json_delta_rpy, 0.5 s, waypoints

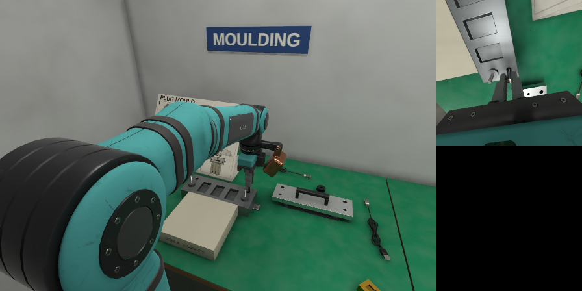R 514 -155 884, 0 0 -100, 94 -33 0, 10. Base. Camera -141 -118 1382, 87 8 -48, 8 -100 -3

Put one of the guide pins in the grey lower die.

{"arm": {"position": {"x": 0.5, "y": 1.0, "z": -1.7}, "rotation": {"roll": -0.1, "pitch": 0.0, "yaw": 0.0}, "grip": 0.00}}
